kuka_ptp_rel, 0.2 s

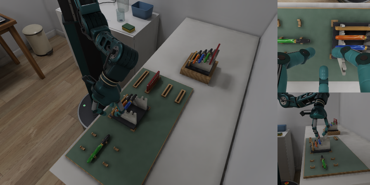R joints -11 33 72 -42 -102 -100, 557 17 993, -2 -1 -100, -17 98 -1, 37, tips 0 -27 153, 23 13 153, -23 13 153. Torso joints 824. Base. Camera 922 6 1526, -60 20 -77, 32 95 0

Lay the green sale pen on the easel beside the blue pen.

PTP_REL {A1 3.03, A2 2.87, A3 -4.75, A4 0.75, A5 3.39, A6 -0.91}
GRIP(36.6)
